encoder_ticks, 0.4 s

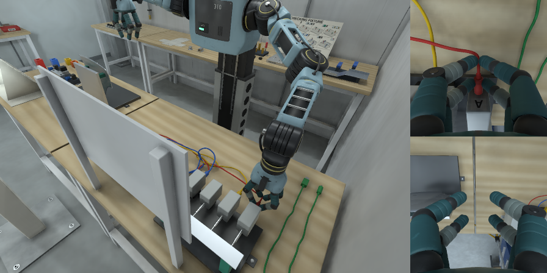R joints 114 56 -90 116 111 -102 -32, 398 -198 1149, 0 0 -100, -8 100 0, 29, tips 19 -23 131, 19 22 131, -19 23 131, -19 -23 131. L joints 51 57 -50 53 -110 80 85, 516 529 863, 4 0 -100, -7 100 0, 0, tips 19 8 130, 19 -8 130, -19 -12 130, -19 12 131. Torso joints 739. Base. Camera 872 619 1360, -59 -50 -64, -66 75 2
3340,2688,1029,3369,3307,890,1680,29,19,-23,131,19,22,131,-19,23,131,-19,-23,131,2627,2693,1478,2656,802,2958,3014,0,19,8,130,19,-8,130,-19,-12,130,-19,12,131,739,0,0,2048

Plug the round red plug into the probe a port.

3339,2687,1029,3368,3306,890,1679,29,19,-23,131,19,23,131,-19,22,131,-19,-23,131,2631,2697,1478,2663,802,2968,3016,25,19,21,131,19,-21,131,-19,-21,131,-19,21,131,739,0,0,2048
